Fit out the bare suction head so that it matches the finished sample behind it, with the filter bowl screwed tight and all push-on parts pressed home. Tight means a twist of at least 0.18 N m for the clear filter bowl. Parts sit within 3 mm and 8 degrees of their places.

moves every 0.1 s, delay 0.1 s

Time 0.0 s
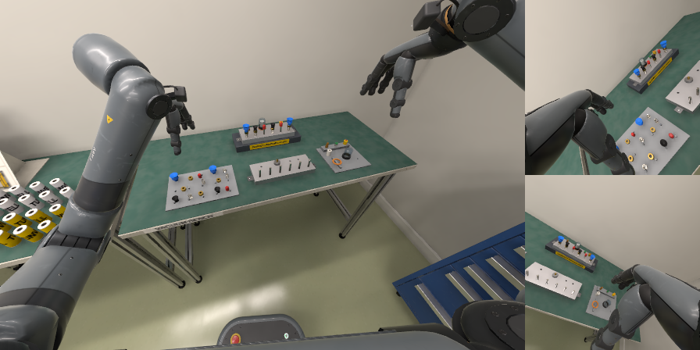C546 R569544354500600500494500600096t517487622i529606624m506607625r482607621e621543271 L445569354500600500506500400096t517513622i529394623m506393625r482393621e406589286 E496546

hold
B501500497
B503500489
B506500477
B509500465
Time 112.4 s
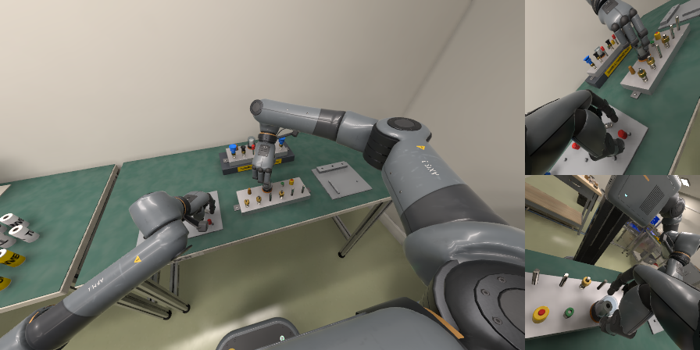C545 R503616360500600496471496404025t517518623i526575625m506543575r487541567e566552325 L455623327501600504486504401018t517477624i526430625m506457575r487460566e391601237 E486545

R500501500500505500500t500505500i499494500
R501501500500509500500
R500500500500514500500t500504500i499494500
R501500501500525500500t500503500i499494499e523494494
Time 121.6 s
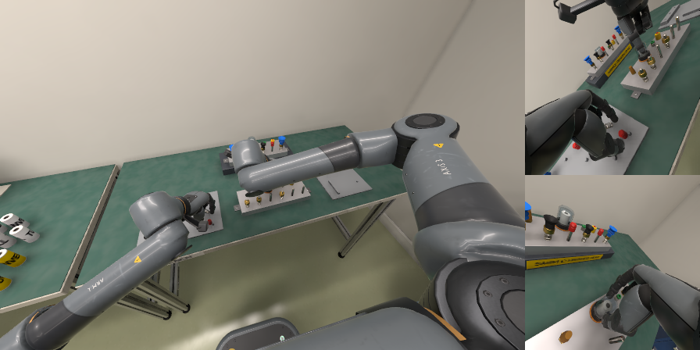C545 R506616359501600503576497564016t515524623i525567625m506545563r486543556e572550323 L455623327501600504486504401018t517477624i526430625m506457575r487460566e391601237 E486545

hold
hold
R500500501500498499500t505511498i499489497
R500500501500496499500t502504499i500496499
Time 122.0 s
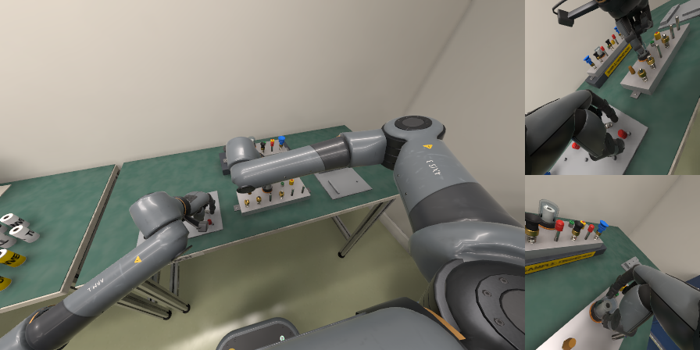C545 R505616359502600503579497561016t515524623i525567625m506545563r486543556e571550324 L455623327501600504486504401018t517477624i526430625m506457575r487460566e391601237 E486545

R500500501500495500500t500499500i500501500
R500500501500493500500
R500500501500484500500t499499500i500502500
R500500501500473500500t500498500i500502500
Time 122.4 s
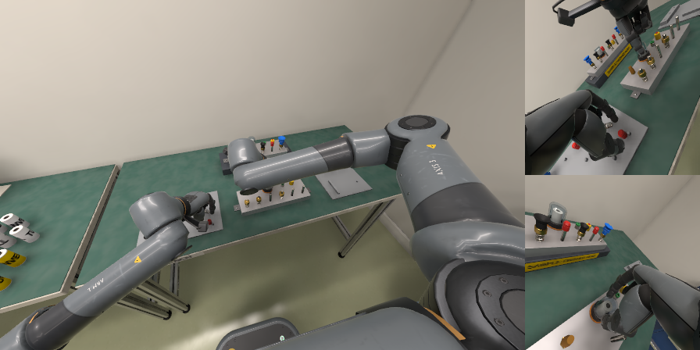C545 R505616360502600503570496572019t515522623i525569625m506545563r486543556e574549323 L455623327501600504486504401018t517477624i526430625m506457575r487460566e391601237 E486545

R501500501500461500500t500496500i500505500m500500501
R502500501500452501500t501495500i500506500m500499505r500499505e542487479
R502500501500447501500m500500506
R501499501500445501500t501499500i500502500m500500506r500499505e542487471
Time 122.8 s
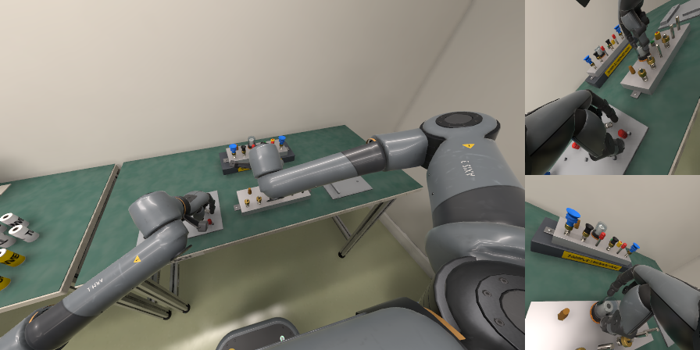C545 R505615360500600503511497599026t516517623i526574625m506544567r487542560e589544315 L455622327501600504486504401018t517477624i526430625m506457575r487460566e391601238 E486545

R500500501500445500500m500500506r500499505
R500500502500447501500t501501500m500499505r500499505
R500501502500454501500m500499504r500499504e512484486
R499500502500461501500r500499503
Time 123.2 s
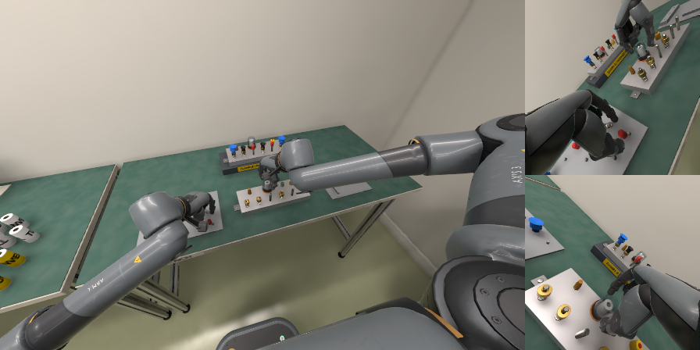C545 R505617361498600502439497579025t516518623i526575625m506544574r487541565e600539306 L455623327501600504486504401018t517477624i526430625m506457575r487460566e391601237 E486545

R499499501499465501500
R500499502499469501500
R499499502500473501500
R499499501501474500500
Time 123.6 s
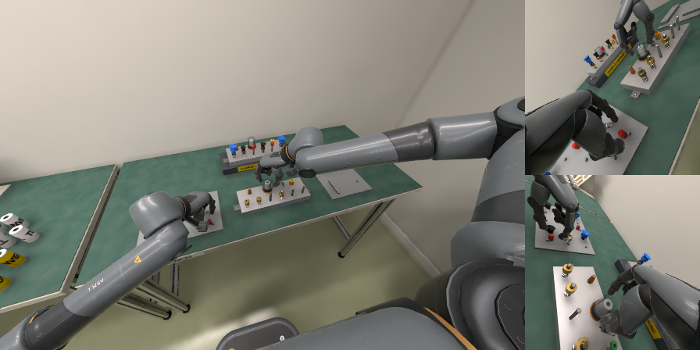C545 R505617361496600500410497543025t517518623i526575625m506544574r487540567e597532307 L455623327501600504486504401018t517477624i526430625m506457575r487460566e391601237 E486545

R498499500500474500500e494509508
R498500500499469499500e497529510
R499501499499462499500e493538513
R499500499499457500500
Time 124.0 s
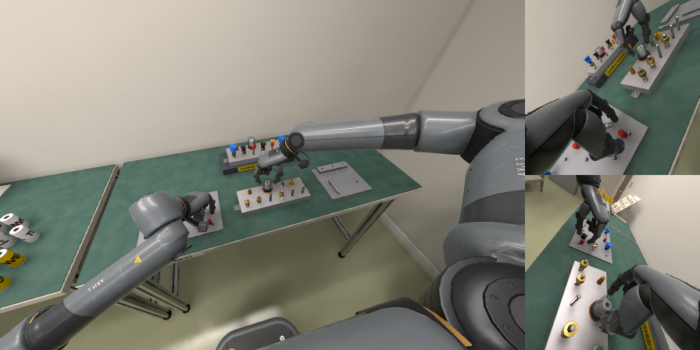C545 R504616361497600499400497499025t517518623i526575625m506544574r487540567e594541311 L455623327501600504486504401018t517477624i526430625m506457575r487460566e391601238 E486545

R498500499499451500500
R497500498500447500500
R497500497500445500500
R498500498500448499500e452511520
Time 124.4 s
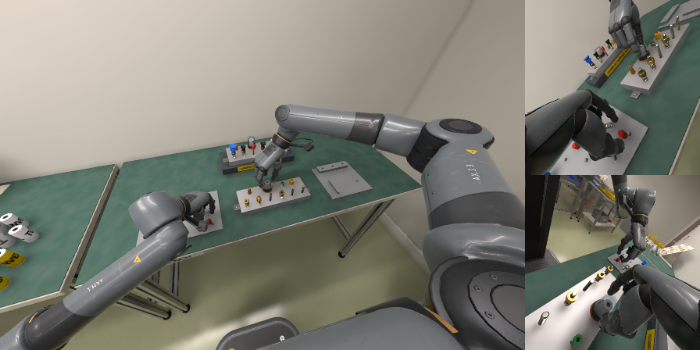C545 R503616360497600497428496431025t517518623i526575625m506544574r487540567e580551320 L455623327501600504486504401018t517477624i526430625m506457575r487460566e391601238 E486545

R499500498500455499500e456501515
R500500499500466498500
R501500499500481498500
hold
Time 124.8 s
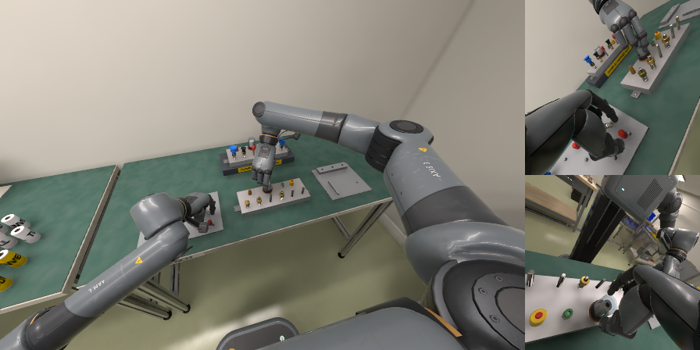C545 R503617360499600496470496405025t517518623i526575625m506544574r487540567e566553325 L455624327501600504486504401018t517477624i526430625m506457575r487460566e391602237 E486545

hold
hold
hold
R500500500500502500500t500501500i500499500
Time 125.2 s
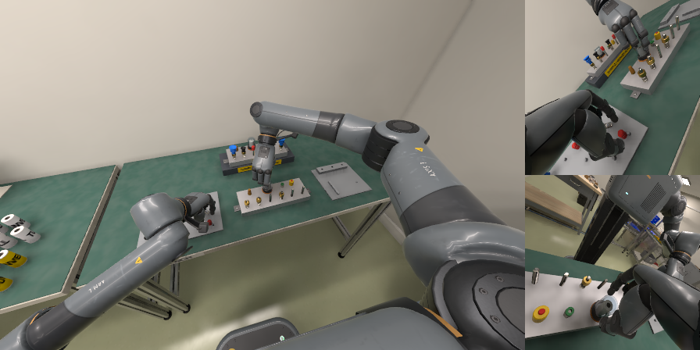C545 R503617360500600496471496404025t517518623i526575625m506544574r487540567e566553325 L455624327501600504486504401018t517477624i526430625m506457575r487460566e391602237 E486545

R500500501500505500500t500505500i499495500
R501500501500509500500e508496499
R501500500500514500500i499495500
R501500501500525500500t500503500i499495500
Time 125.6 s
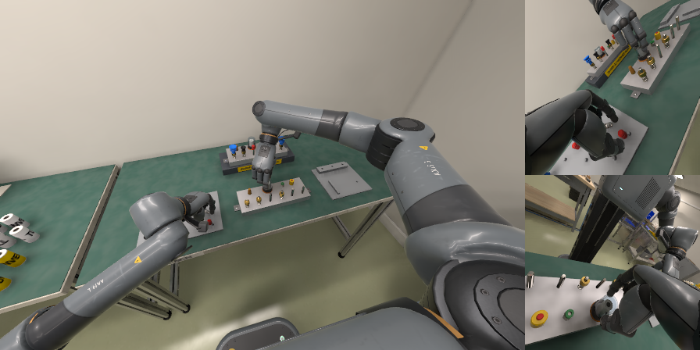C545 R503616360500600496458496409019t517522623i526570625m506544574r487540567e569551324 L455622327501600504486504401018t517477624i526430625m506457575r487460566e391601238 E486545

R501499501500536500500t500503500i499494500
R502499501500547500500t500503500i500499499e543490483
R503500502500554500500i499494499
R503500502501554501500t502510498i499488496m500500498r500500497e543479475
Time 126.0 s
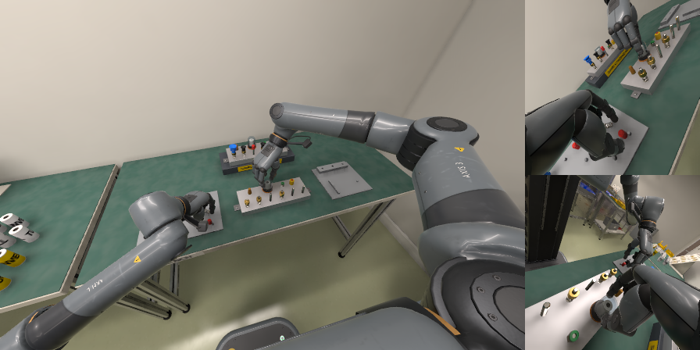C545 R503617361499600497412497453017t516523624i526569625m506544574r487540567e585548318 L455623327501600504486504401018t517477624i526430625m506457575r487460566e391601237 E486545

R503500500501552501500t503516496i499481494m500500497
R503500501500545501500t503516496i499481494r500500497
R502500501500535501500t503517496i499481494m500500497r500500497e514478485
R502500501501529500500m500500497r500500497
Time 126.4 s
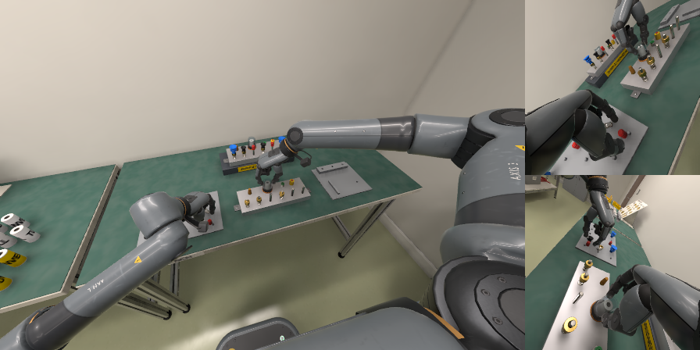C545 R504617361497600499401497516014t516525623i525567625m506544571r487540563e596538309 L455623327501600504486504401018t517477624i526430625m506457575r487460566e391602238 E486545

R502500501501528500500m500500497r500500497
R502500500501527501500m500500497r500500497e506491492
R502500500500527501500
R501500500500528500500m500500497r500501497
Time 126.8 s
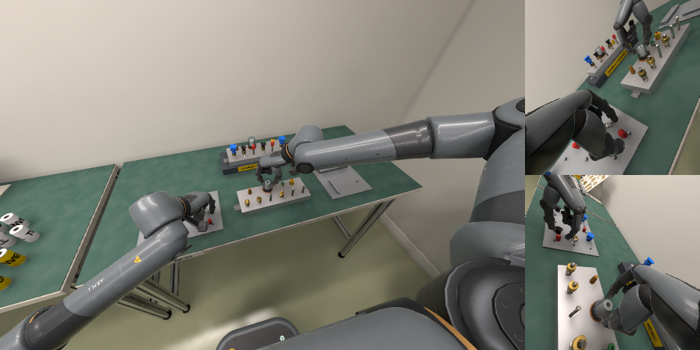C545 R505616361497600501415497553014t515525623i525567625m506544568r487540560e599534306 L455623327501600504486504401018t517477624i526430625m506457575r487460566e391601238 E486545

R501500500500530500500
R502500500501533500500m500500497
R502501499501542500500t506515496i499484495r500501499
R502501499500552500500t507514497m500501498e484513517
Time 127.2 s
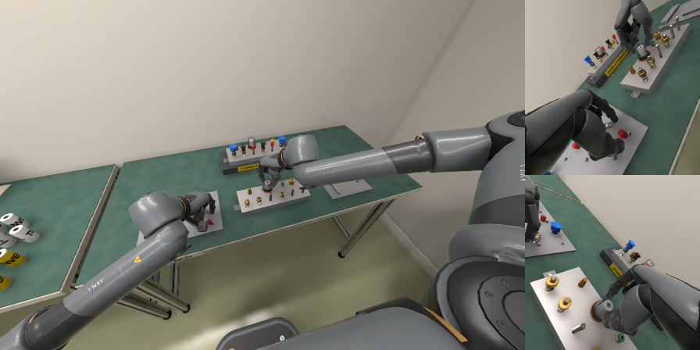C545 R505616361498600502452497587014t513525623i525567625m506544565r487541558e599541307 L455623327501600504486504401018t517477624i526430625m506457575r487460566e391601238 E486545

R501500499500558501500t508516496i499482494r500501499
R501500499501556500500t509517496r500501499e462510528
R497500499500479500500t510517496 L500500500
Rt512516496
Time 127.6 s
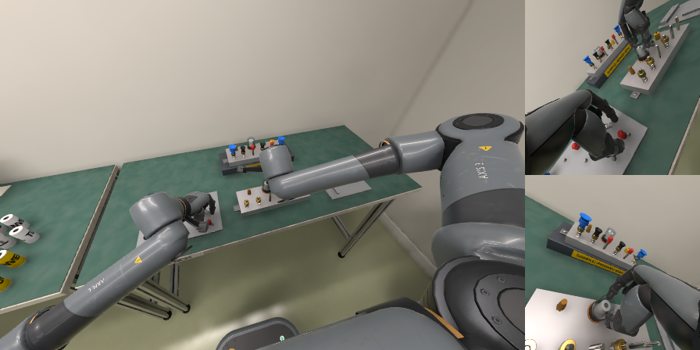C545 R506617361499600502498498600013t511525623i525564624m506545564r486543556e593544312 L455624327501600503486504401018t517477624i526430625m506457575r487460566e391602237 E486545

L500499499
R494500497t505517496 L498500500
R492500497
R493500497499501500500 L497500499
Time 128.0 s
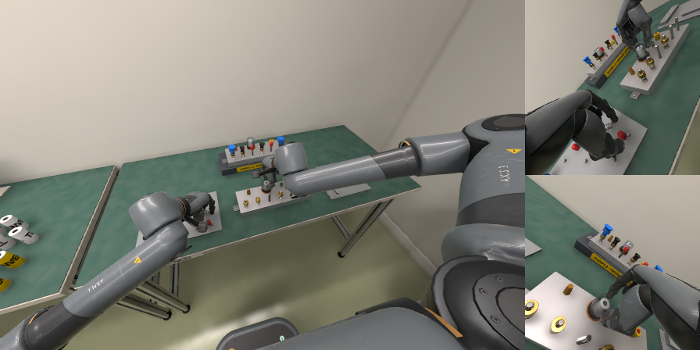C545 R506617361499600503476497597014t517525623i525565624m506545564r486543556e596543309 L454623327501600504486504401018t517477624i526430625m506457575r487460566e391601237 E486545

R494500496499508501500
R494500495500513501500
R494500495500515501500
R494500495500515500500 L499500500
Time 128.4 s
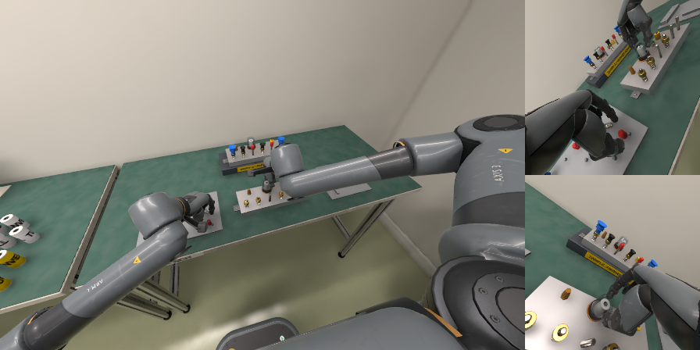C545 R506617361499600503493497600013t514526623i525566624m506545564r486543556e594544311 L454623327501600504486504401018t517477624i526430625m506457575r487460566e390601237 E486545

R494500495499515500500
R494500495499516501500 L500500500
R494500495499516501500e484500510
R495500495499516500500
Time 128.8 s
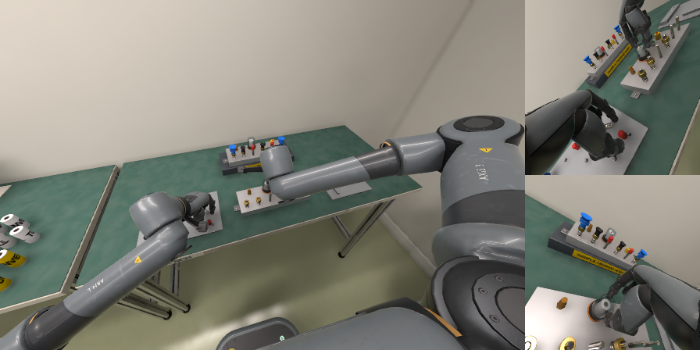C545 R506617360499600503517497598011t511528622i525566624m506545564r486543556e589546315 L455624327501600504486504401018t517477624i526430625m506457575r487460566e391602237 E486545

R495500495500516500500t512514496i498482494
R494500495500514500500
R494500495499510500500
R493499496499507500500t513512497
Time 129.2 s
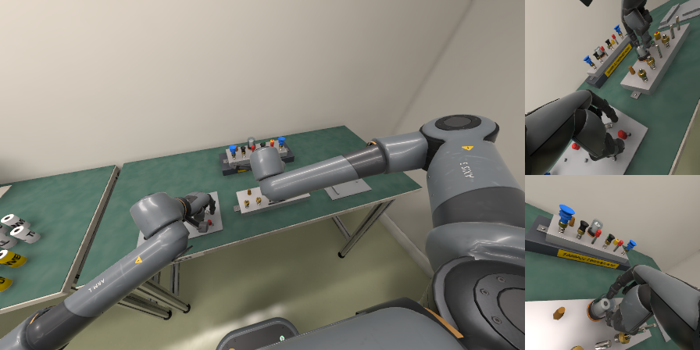C545 R507618359500600504536496593009t511530622i525566625m506545564r486543556e584547318 L455624327501600504486504401018t517477624i526430625m506457575r487460566e391602237 E486545

R499499499500500500500
Rt514512497
Rt506514497i498481494
hold
